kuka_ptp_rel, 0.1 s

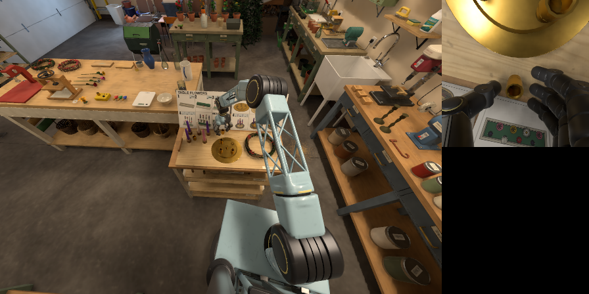R joints -20 66 15 72 -20 45 -74, 777 390 51, 0 0 -100, -42 91 0, 46, tips 0 -36 176, 30 33 178, 0 34 178, -30 33 178. Torso joints 705. Camera 10 220 965, 55 13 -83, 23 -97 0

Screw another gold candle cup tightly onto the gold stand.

GRIP(32.2)
SET_thumb({thumb_x 0.0, thumb_y 4.1, thumb_z 0.0})
SET_index({index_x 0.0, index_y -3.0, index_z 0.0})
SET_middle({middle_x 0.0, middle_y -3.1, middle_z 0.0})
SET_ring({ring_x 0.0, ring_y -3.2, ring_z 0.0})
